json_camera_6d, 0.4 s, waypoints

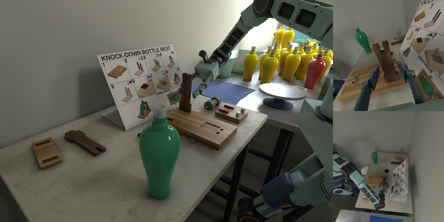R 96 -85 860, -60 66 -45, -77 -30 57, 62. Base. Camera 420, 2 -89 -45
{"arm": {"position": [0.096, -0.085, 0.860], "rotation": [-0.239, -0.683, -0.690, -0.767, -0.303, 0.565], "gripper": 0.062}, "base": [0.000, 0.000, 0.000]}

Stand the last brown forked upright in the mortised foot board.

{"arm": {"position": [0.117, -0.130, 0.860], "rotation": [-0.243, -0.679, -0.692, -0.766, -0.303, 0.567], "gripper": 0.067}, "base": [0.000, 0.000, 0.000]}
